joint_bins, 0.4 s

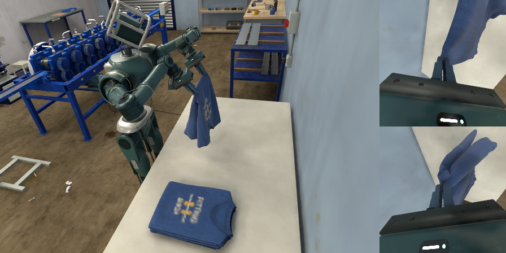R joints 104 50 -77 130 -99 80 -12, 420 -108 1243, 54 28 -79, -82 0 -57, 6. L joints 111 39 -84 127 -100 89 -4, 426 94 1246, 58 -9 -81, -82 0 -58, 5. Torso joints 508. Base. Camera 730 -1173 1817, -26 77 -58, 96 27 -7

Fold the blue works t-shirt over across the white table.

124 120 124 119 113 124 126 16 123 134 125 123 115 122 117 0 128 128 128 128
